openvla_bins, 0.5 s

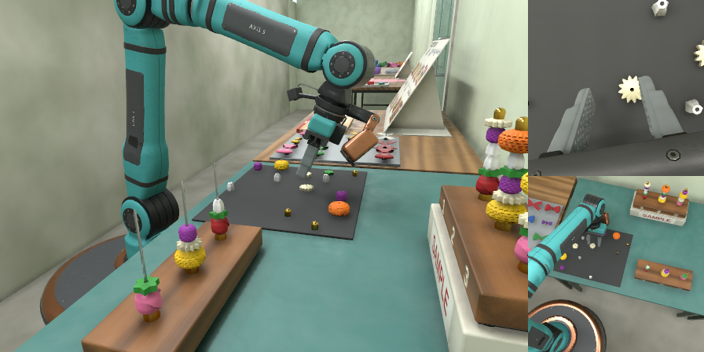R 88 -18 785, -33 85 40, 30 -31 90, 43. Camera 301, -4 -95 -32

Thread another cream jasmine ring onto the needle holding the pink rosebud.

129 127 131 128 128 128 99
